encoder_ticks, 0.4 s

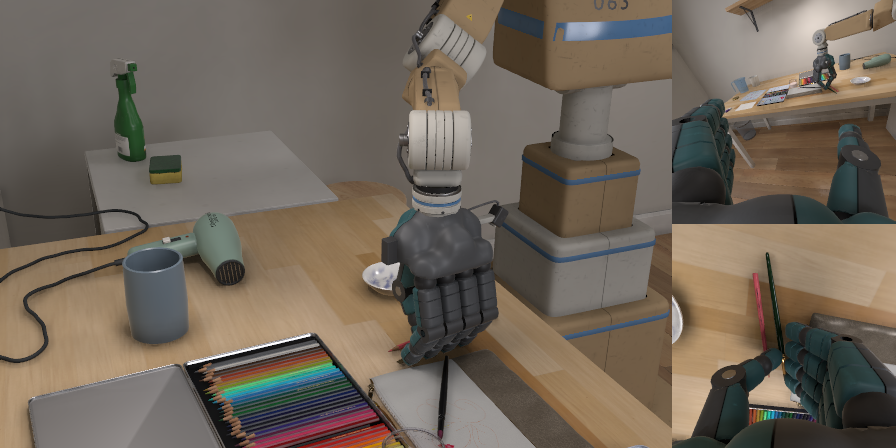R joints 42 46 37 38 -88 -36, 563 -620 27, 0 0 -100, 98 20 0, 3, tips 0 -16 180, 43 12 183, 14 12 183, -14 12 183, -43 12 183. L joints 36 14 68 92 -72 -1, 662 25 207, 25 -96 -15, -94 -20 -27, 156, tips 0 97 180, 43 -93 183, 14 -93 183, -14 -93 183, -43 -93 183. Torso joints 486. Camera 1415 -1050 588, -87 30 -39, 34 94 -1
2525,2576,2469,2478,1041,1642,3,0,-16,180,43,12,183,14,12,183,-14,12,183,-43,12,183,2454,2209,2827,3095,1223,2040,156,0,97,180,43,-93,183,14,-93,183,-14,-93,183,-43,-93,183,486

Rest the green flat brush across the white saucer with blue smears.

2525,2575,2463,2481,1050,1644,0,0,-12,179,43,10,183,14,10,183,-14,10,183,-43,10,183,2455,2209,2826,3095,1223,2040,156,0,97,180,43,-93,183,14,-93,183,-14,-93,183,-43,-93,183,486
